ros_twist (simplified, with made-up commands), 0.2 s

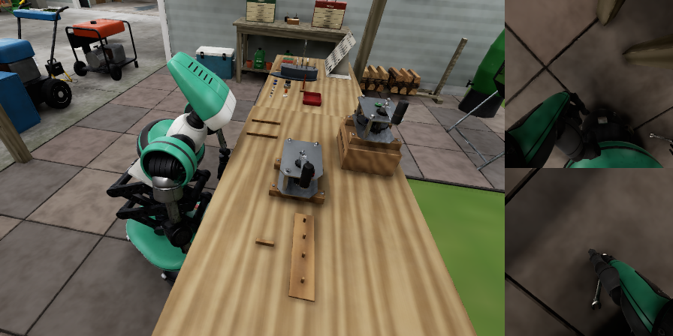R 353 -163 82, 3 74 -67, 13 -67 -73, 28, tips 55 104 74, 26 141 101, 5 153 102, -17 145 97, -40 123 85. L 179 375 271, 0 -88 -47, 0 -47 88, 21, tips 17 -22 107, 17 -72 108, 6 -44 74, -10 -40 66, -22 -39 59. Base. Camera 557 -873 1447, -11 78 -62, 98 18 5

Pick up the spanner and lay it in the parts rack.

right_twist: {linear: {x: -0.001, y: -0.001, z: -0.005}, angular: {x: 0.00, y: 0.00, z: 0.00}}
right_gripper: {position: 0.028}
right_thumb: {thumb_x: 0.000, thumb_y: 0.000, thumb_z: 0.000}
right_index: {index_x: 0.000, index_y: 0.000, index_z: 0.000}
right_middle: {middle_x: 0.000, middle_y: 0.000, middle_z: 0.000}
right_ring: {ring_x: 0.000, ring_y: 0.000, ring_z: 0.000}
right_little: {little_x: 0.000, little_y: 0.000, little_z: 0.000}
left_twist: {linear: {x: 0.000, y: 0.000, z: 0.000}, angular: {x: 0.00, y: 0.00, z: 0.00}}
left_gripper: {position: 0.021}
left_thumb: {thumb_x: 0.000, thumb_y: 0.000, thumb_z: 0.000}
left_index: {index_x: 0.000, index_y: 0.000, index_z: 0.000}
left_middle: {middle_x: 0.000, middle_y: 0.000, middle_z: 0.000}
left_ring: {ring_x: 0.000, ring_y: 0.000, ring_z: 0.000}
left_little: {little_x: 0.000, little_y: 0.000, little_z: 0.000}
cmd_vel: {linear: {x: 0.000, y: 0.000}, angular: {z: 0.00}}
